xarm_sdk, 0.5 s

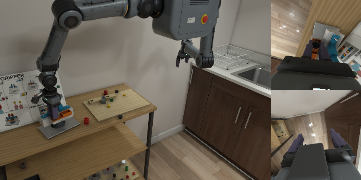R 350 -445 164, 24 -21 -95, -3 -98 20, 94. L 192 669 125, 0 0 -100, 97 24 0, 25. Base. Camera -788 855 775, 72 -52 -47, -57 -82 4
right.set_servo_cartesian([349.9, -445.4, 164.3, 167.8, -13.7, 1.4])
right.set_gripper_position(850)
left.set_servo_cartesian([191.6, 669.1, 125.2, -179.9, -0.2, 104.0])
left.set_gripper_position(225)
base.move(0.0, 0.0, 0.0)

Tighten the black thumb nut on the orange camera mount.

right.set_servo_cartesian([349.8, -445.7, 164.4, 167.8, -13.7, 1.4])
left.set_servo_cartesian([191.3, 668.3, 125.1, -179.9, 0.0, 41.7])
left.set_gripper_position(159)
base.move(-0.1, 0.1, 0.0)
